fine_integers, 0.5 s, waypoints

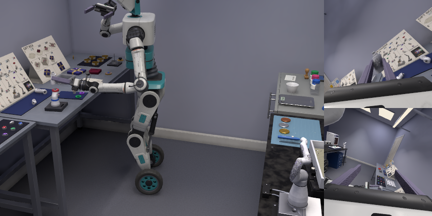R 322 88 543, 28 96 -7, 94 -26 21, 128. L 555 367 189, 98 -4 20, 6 -87 -48, 33. Base. Camera -188 2826 1041, 2 -92 -39, -100 -3 0
32173,8759,54327,-13887,-12932,-15231,12800,55482,36745,18915,-17156,4878,-21296,3264,0,0,0

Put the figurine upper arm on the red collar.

32159,8760,54327,-13884,-12930,-15234,12800,54816,36022,16486,-16346,4290,-21943,40,28,-1,-2
